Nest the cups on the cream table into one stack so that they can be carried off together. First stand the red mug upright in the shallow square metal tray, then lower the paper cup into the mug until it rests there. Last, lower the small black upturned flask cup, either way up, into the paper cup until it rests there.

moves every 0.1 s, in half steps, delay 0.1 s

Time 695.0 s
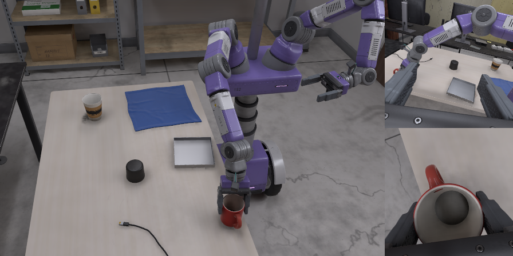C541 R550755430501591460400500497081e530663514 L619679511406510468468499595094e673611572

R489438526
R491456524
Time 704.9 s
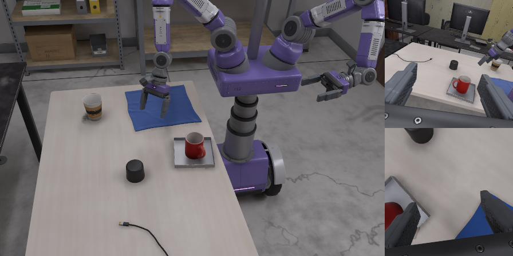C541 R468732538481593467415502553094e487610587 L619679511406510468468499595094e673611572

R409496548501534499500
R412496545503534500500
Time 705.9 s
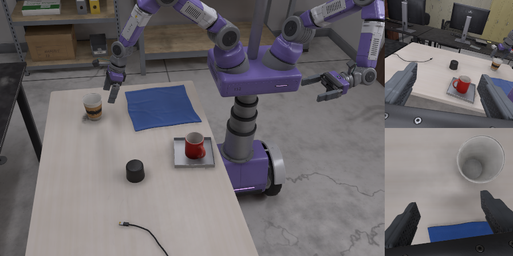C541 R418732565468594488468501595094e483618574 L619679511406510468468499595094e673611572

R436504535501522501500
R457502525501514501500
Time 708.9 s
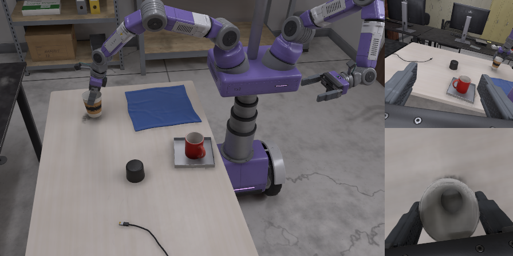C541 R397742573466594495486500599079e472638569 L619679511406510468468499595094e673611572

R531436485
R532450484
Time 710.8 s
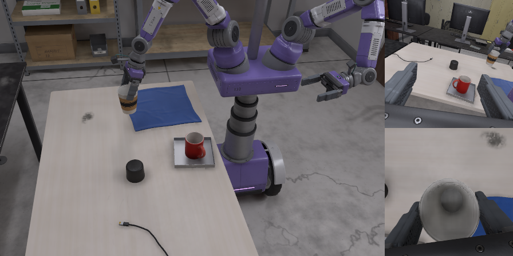C541 R445718549469594485458500591079e503602569 L619679511406510468468499595094e673611572

R577488463500482500500
R574490463500484500500
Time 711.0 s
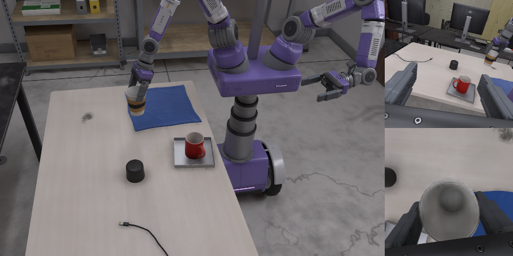C541 R455717545470594483452500588079e508599570 L619679511406510468468499595094e673611572

R573490462500486500500
R573490462501484499500
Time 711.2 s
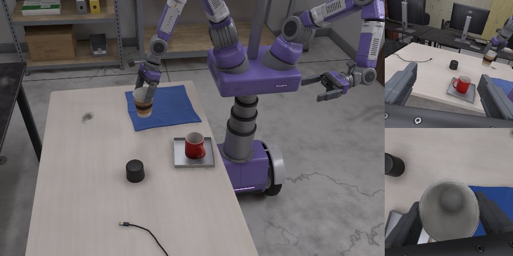C541 R463716541471594482447500585079e512596570 L619679511406510468468499595094e673611572

R581490459501482499500
R590490456500482500500
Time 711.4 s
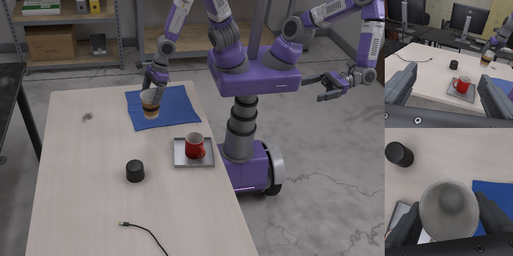C541 R471714537472594480441500581079e517595569 L619679511406510468468499595094e673611572

R594490454499482499500
R597492454499480499500
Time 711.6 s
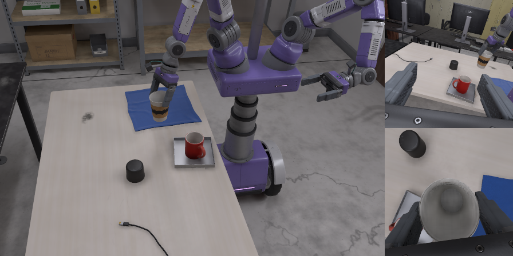C541 R481713532473594478436500577079e524593568 L619679511406510468468499595094e673611572

R595494456500480500500
R594496454500480500500
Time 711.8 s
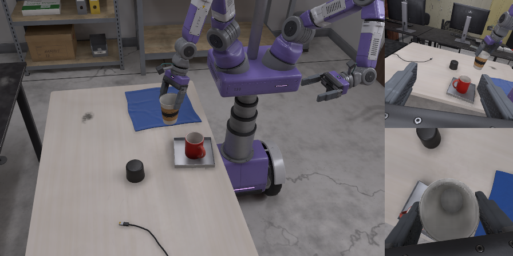C541 R492712527475594476430500572079e530592567 L619679511406510468468499595094e673611572

R594500454500480500500
R588508457500480500500
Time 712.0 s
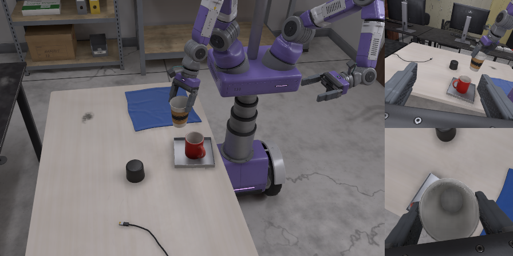C541 R502712521477594474425500566079e537591565 L619679511406510468468499595094e673611572

R567528468500484497500
R543548478500490497500
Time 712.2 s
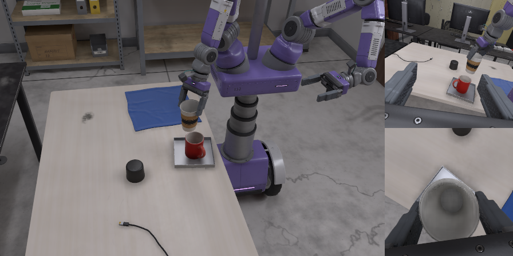C541 R511714517479594473420499561079e544592563 L619679511406510468468499595094e673611572

R521554490e441526457
R507552496e434530459
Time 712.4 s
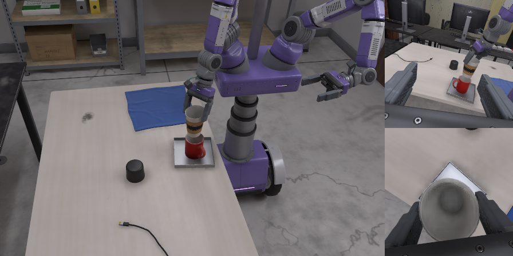C541 R515720515480594473419500558079e541594558 L619679511406511468468499595094e673611572

R501548499
R499544499
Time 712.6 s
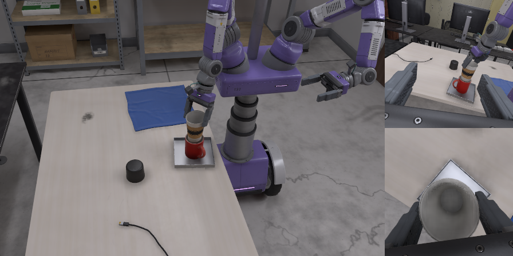C541 R516726515480594473419500559079e534598553 L619679511406511468468499595094e673611572

R500538500
R501532499
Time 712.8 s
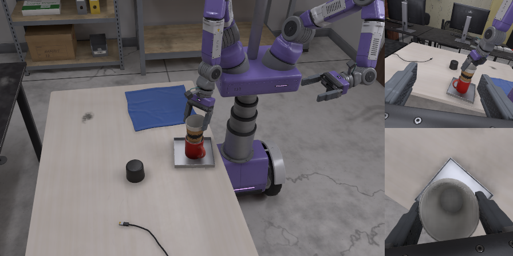C541 R515730515480594473419500559079e529601549 L619679511406511468468499595094e673611572

R500524500e476522482
R500518500
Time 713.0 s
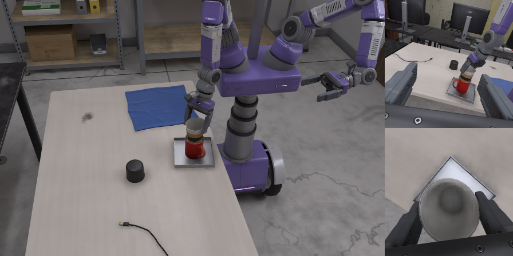C541 R516734515480594473419500558079e527604545 L619679511406510468468499595094e673611572

R500510500
hold
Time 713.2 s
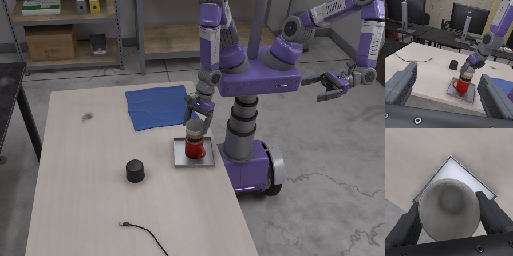C541 R516735515480594472419500559081e525606544 L619679512406510468468499595094e673611572

hold
R500506500500500500514
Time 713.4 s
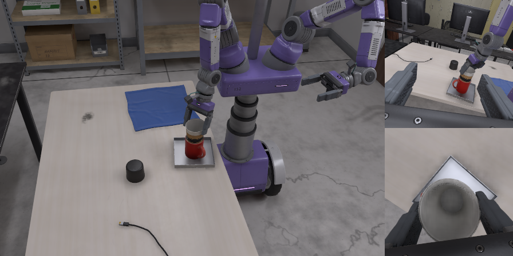C541 R516735515480594472419500558080e525606544 L619679512406510468468499595094e673611572

hold
hold
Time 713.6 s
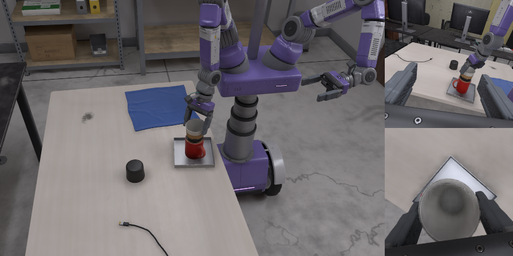C541 R516735515480594472419500558080e525606544 L619679512406510468468499595094e673611572

hold
hold
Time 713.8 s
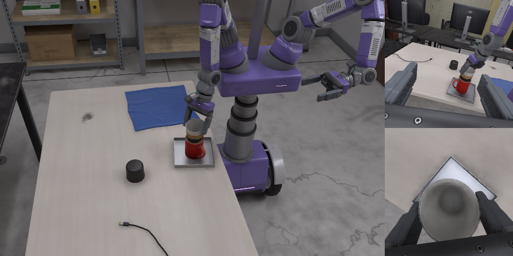C541 R516735515480594472419500558086e525606544 L619679511406510468468499595094e673611572

hold
hold
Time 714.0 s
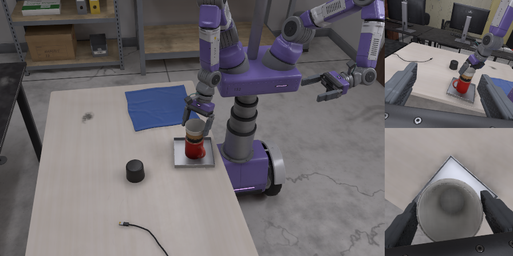C541 R516736515480594472419500558094e525607544 L619679511406510468468499595094e673611572

hold
hold
R500482500
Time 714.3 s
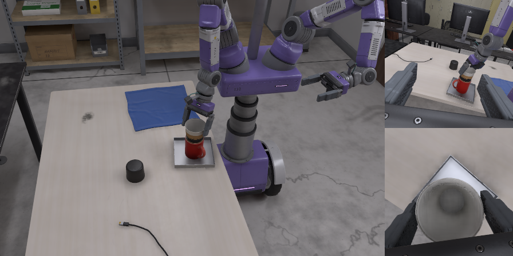C541 R516736515480594472419500558094e525607544 L619679511406510468468499595094e673611572

R499462501
R493444499
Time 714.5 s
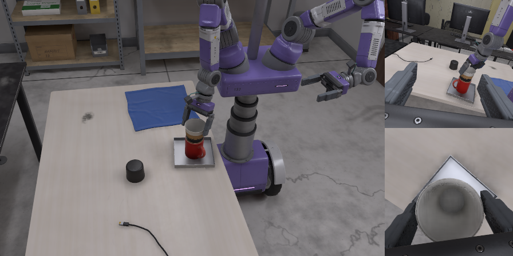C541 R515734515480594472419500559094e525605545 L619679511406511468468499595094e673611572

R486434495501500501500
R463448478
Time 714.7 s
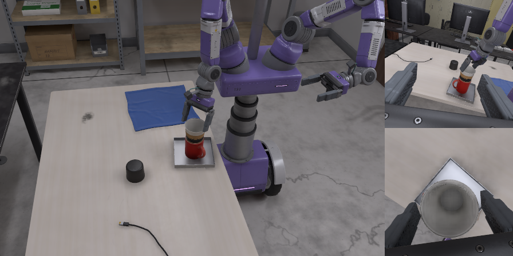C541 R515728515480594472419500559094e527600551 L619679511406510468468499595094e673611572

R438472460501500499500
R420496453501502499500
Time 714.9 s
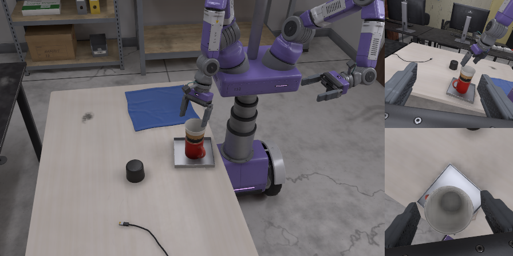C541 R511722513480594472419500558094e532597555 L619679512406510468468499595094e673611572

R416512455
R417524456
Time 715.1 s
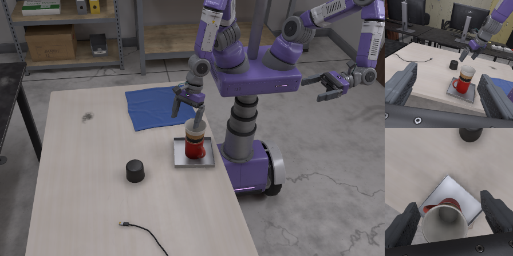C541 R503721508481594473419500559094e533599552 L619679511406510468468499595094e673611572

R420530456501502499500e474546447
R421534458e476554444
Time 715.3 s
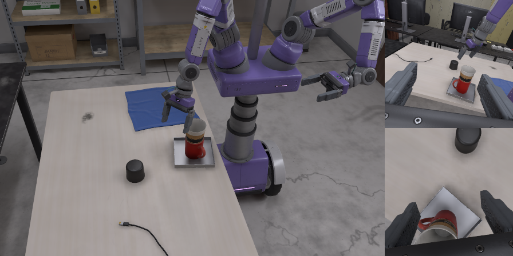C541 R493723503481594473419500559094e529603547 L619679511406510468468499595094e673611572

R423538456e468558450
R426544459500502500500e464562454
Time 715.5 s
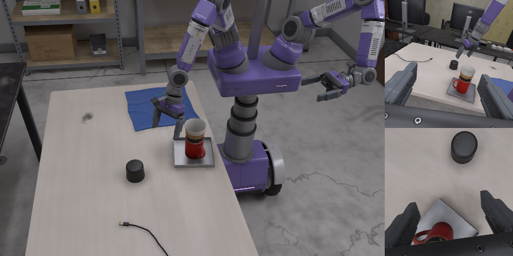C541 R484727498481595474420500560094e527609540 L619679511406510468468499595094e673611572

R430550460e465568455
R433550463500502500500e465570461
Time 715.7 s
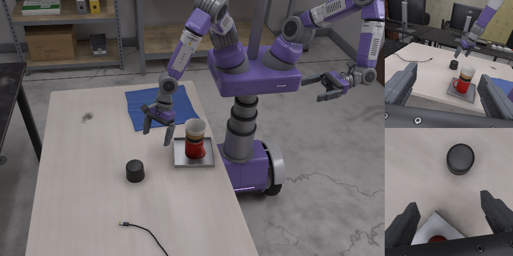C541 R476732493481595475420500560094e523616535 L619679511406511468468499595094e673611572

R439548466e468570467
R453540474500500500500e476556476
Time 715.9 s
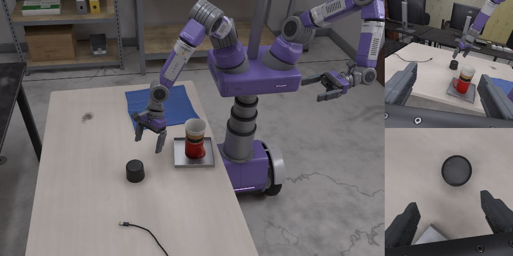C541 R468738489481595475420500561094e519624530 L619679511406511468468499595094e673611572

R470528482e481540485
R484514490500502500500e490520493
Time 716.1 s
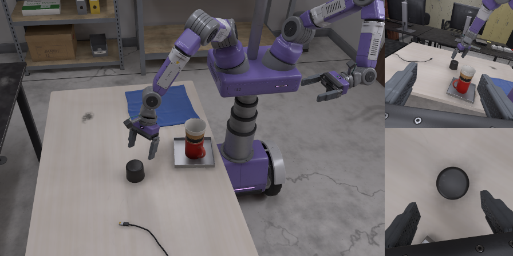C541 R463743486482595475420500560094e516631527 L619679511406511468468499595094e673611572

hold
R499500499
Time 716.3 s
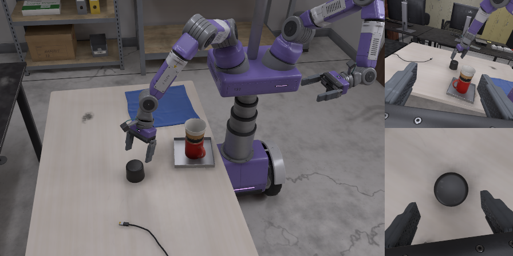C541 R461745485482595476421500561094e515634526 L619679511406510468468499595094e673611572

hold
hold
R497510497
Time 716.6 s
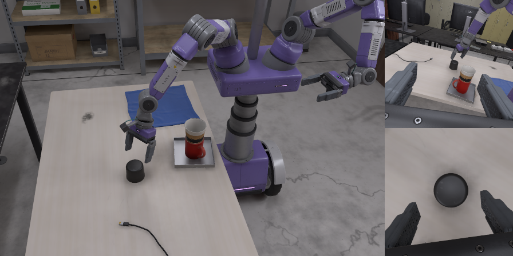C541 R460745485481595476421500561094e515634526 L619679511406510468468499595094e673611572

R491522495
R487536493
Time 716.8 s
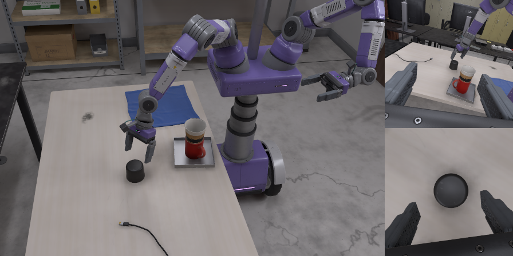C541 R460745485481595476421500561094e515635526 L619679511406510468468499595094e673611572

R487544490
R488542489
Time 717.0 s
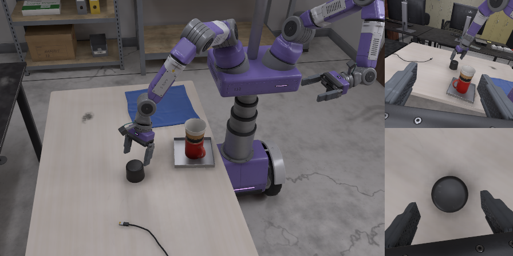C541 R459749484481595476421500561094e513638525 L619679511406510468468499595094e673611572

R493536490
R496528493
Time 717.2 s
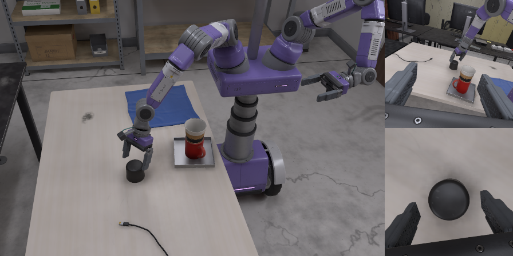C541 R457754483481595476421500561094e512643524 L619679511406511468468499595094e673611572

R497520494
R496512496
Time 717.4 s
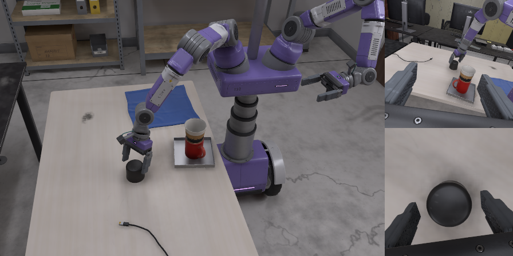C541 R457758482481595476421500561094e511647523 L619679511406510468468499595094e673611572

hold
hold
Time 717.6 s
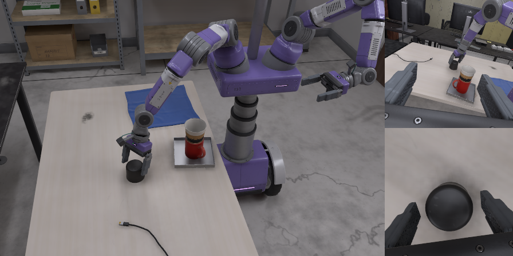C541 R456759482481595476421500561094e511648523 L619679511406510468468499595094e673611572

hold
R500500500500500500471
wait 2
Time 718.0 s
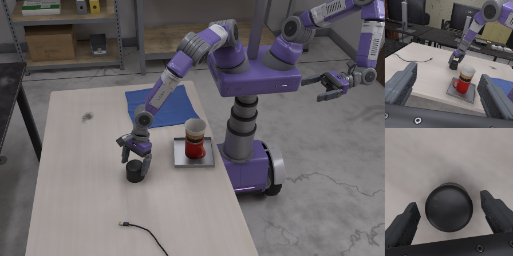C541 R456759482481595476421500561094e511648523 L619679511406510468468499595094e673611572

hold
hold
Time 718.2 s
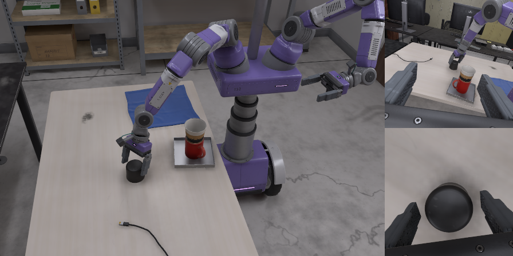C541 R456759482481595476421500561086e511648523 L619679511406510468468499595094e673611572

hold
hold
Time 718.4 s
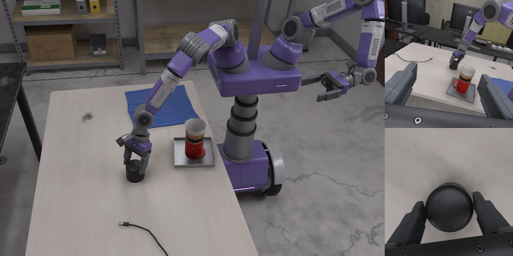C541 R456759482481595476421500561072e511648523 L619679511406510468468499595094e673611572

hold
R500492500500500500493
R500478500
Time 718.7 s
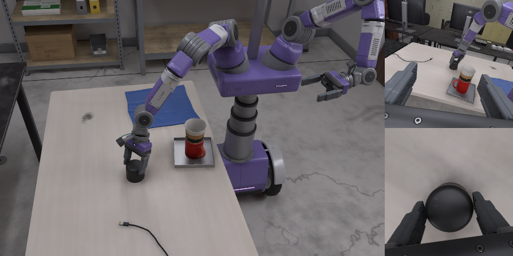C541 R456759482481595476421500561072e511648523 L619679511406510468468499595094e673611572

R503458500
R506438503
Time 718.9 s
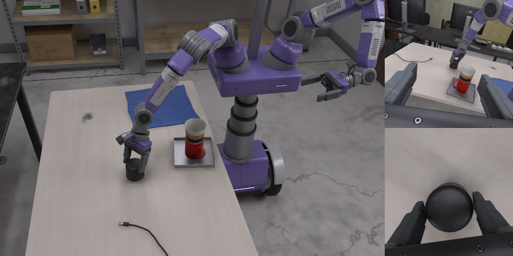C541 R456756482481595476421500561072e511647523 L619679511406510468468499595094e673611572

R507424504
R513422510
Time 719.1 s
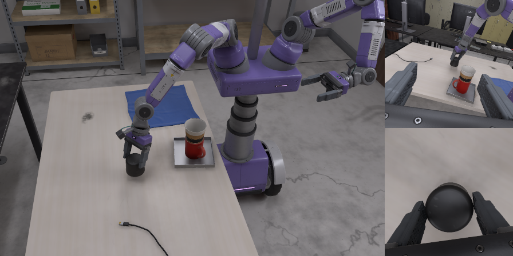C541 R457748482481595475421500561072e513641524 L619679511406510468468499595094e673611572

R517432511
R514452508
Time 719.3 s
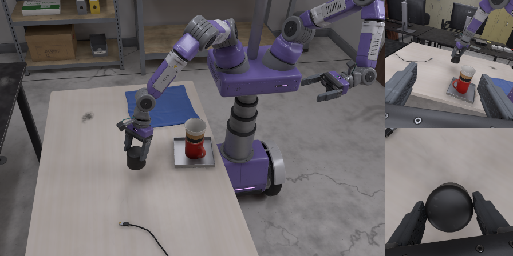C541 R459739483481595475421500561072e516634525 L619679511406510468468499595094e673611572

R509472505
R503488503
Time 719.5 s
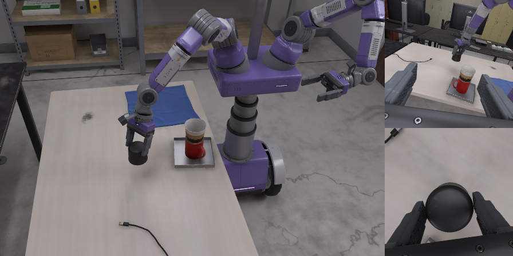C541 R460735484481595475421500561072e519630527 L619679511406510468468499595094e673611572

hold
hold
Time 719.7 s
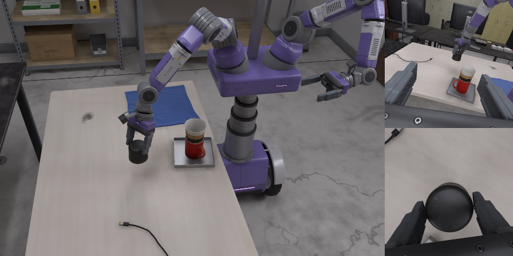C541 R460734484481595476421500561072e519628527 L619679511406510468468499595094e673611572

R517490508500498500500
R534478519500496500500
